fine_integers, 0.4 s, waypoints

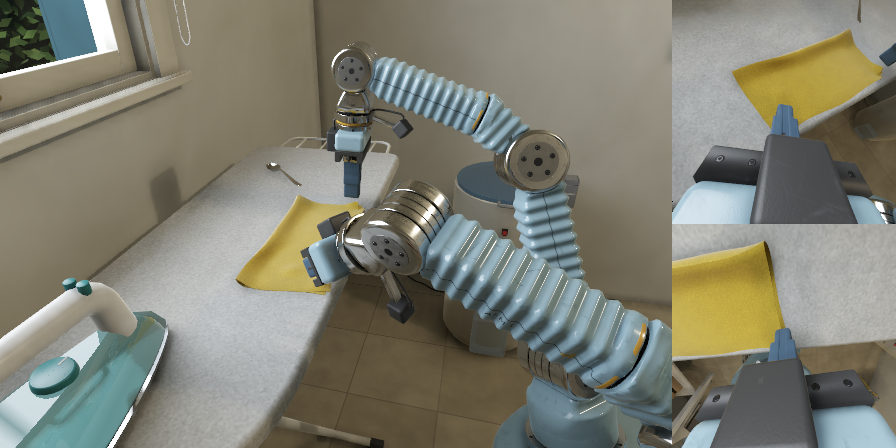R 276 -551 913, 4 -4 -100, -66 -75 0, 0. L 447 -362 915, 12 -78 -61, -99 -15 0, 0. Camera 663 128 1279, -40 -78 -49, -88 48 -4
27573,-55058,91333,29182,-10979,820,0,44694,-36217,91505,18180,-15705,8903,0

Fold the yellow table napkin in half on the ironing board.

27512,-55866,92964,29174,-10980,813,30,44513,-35039,92949,18191,-15715,8891,0
